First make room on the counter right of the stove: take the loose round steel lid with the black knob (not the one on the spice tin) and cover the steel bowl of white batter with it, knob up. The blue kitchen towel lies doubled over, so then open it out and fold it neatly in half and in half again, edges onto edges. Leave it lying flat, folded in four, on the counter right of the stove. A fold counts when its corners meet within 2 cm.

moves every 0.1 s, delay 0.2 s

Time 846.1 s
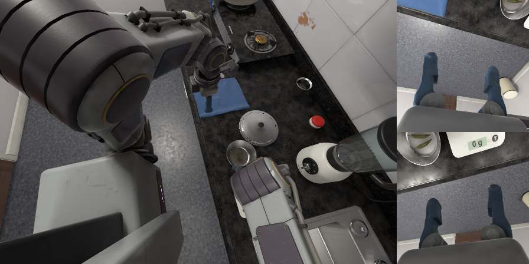C569 R532626256500600500523500403072e530551202 L505609320500600500523500403072e476524272

hold
B501502500
B502509500
B504518500
B507527500
B509536500
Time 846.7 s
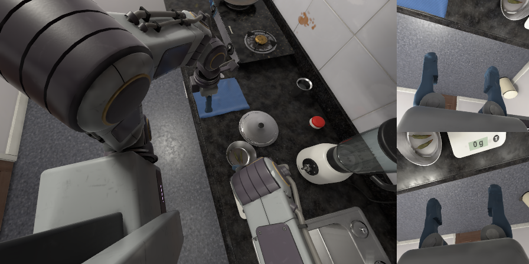C569 R532626258500600500523500403072e530551205 L505609322500600500523500403072e476524275

B511544500
B512550500
B514556500
B515561500
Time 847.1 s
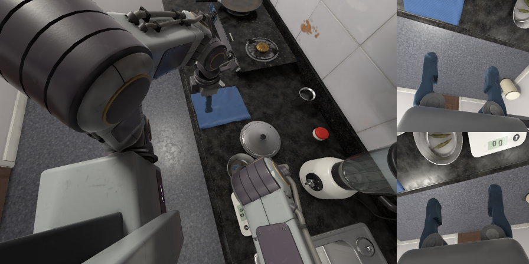C569 R536628264500600500523500403072e534553208 L509611328500600500523500403072e480526278

B516564500
B517566500
B517568500
B517569500
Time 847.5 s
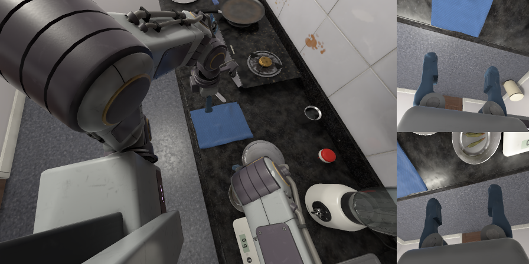C569 R532624268500600500523500403072e531549211 L505607332500600500523500403072e477522281

B516567500
B516564500
B515561500
B514557500
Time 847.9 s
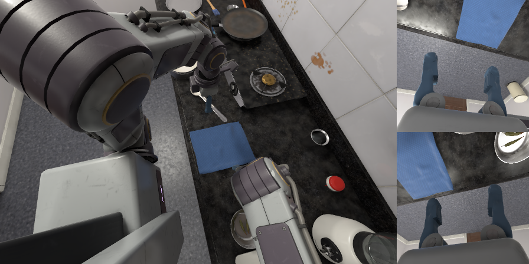C569 R533627265500600500523500403072e532552211 L506610329500600500523500403072e477525281

B513551500
B511543500
B509536500
B507528500
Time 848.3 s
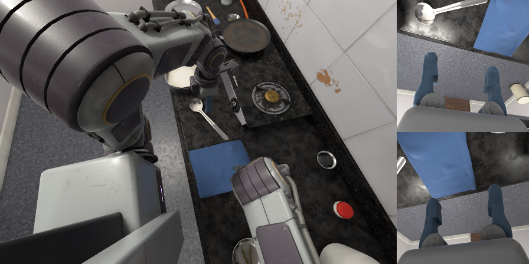C569 R532627265500600500522500402072e530552209 L506610330500600500522500402072e477525280

B505519500
B502510500
hold
hold
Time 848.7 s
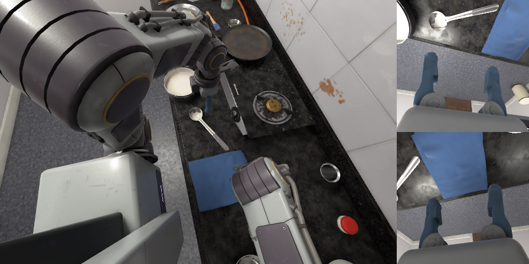C568 R532628259500600500522500403072e530553206 L505611324500600500523500403072e476526276

hold
hold
hold
hold
R504502497500499500500
